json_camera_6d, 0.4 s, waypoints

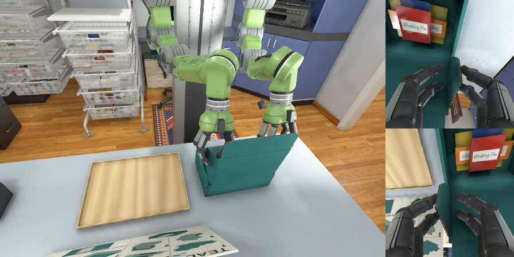R 64 87 574, -2 93 37, 99 -4 14, 28, tips 19 -25 146, 18 19 146, -18 20 146, -18 -21 147. L 267 60 618, 9 92 39, 93 -21 29, 29, tips 18 26 146, 18 -19 146, -18 -20 147, -18 20 146. Base. Camera 1500, 5 -75 -65
{"right": {"position": [0.064, 0.087, 0.574], "rotation": [-0.143, -0.368, 0.919, 0.990, -0.036, 0.139], "gripper": 0.028, "thumb": [0.019, -0.025, 0.146], "index": [0.018, 0.019, 0.146], "middle": [-0.018, 0.020, 0.146], "ring": [-0.018, -0.021, 0.147]}, "left": {"position": [0.267, 0.060, 0.618], "rotation": [-0.353, -0.341, 0.871, 0.932, -0.214, 0.294], "gripper": 0.029, "thumb": [0.018, 0.026, 0.146], "index": [0.018, -0.019, 0.146], "middle": [-0.018, -0.020, 0.147], "ring": [-0.018, 0.020, 0.146]}, "base": [0.000, 0.000, 0.000]}

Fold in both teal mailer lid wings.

{"right": {"position": [0.043, 0.070, 0.545], "rotation": [-0.584, -0.259, 0.769, 0.789, -0.404, 0.463], "gripper": 0.025, "thumb": [0.018, -0.020, 0.146], "index": [0.018, 0.020, 0.146], "middle": [-0.018, 0.020, 0.146], "ring": [-0.018, -0.021, 0.147]}, "left": {"position": [0.291, 0.035, 0.600], "rotation": [0.127, -0.349, 0.928, 0.982, 0.175, -0.068], "gripper": 0.025, "thumb": [0.018, 0.021, 0.146], "index": [0.018, -0.020, 0.147], "middle": [-0.018, -0.020, 0.146], "ring": [-0.018, 0.020, 0.146]}, "base": [0.000, 0.000, 0.000]}
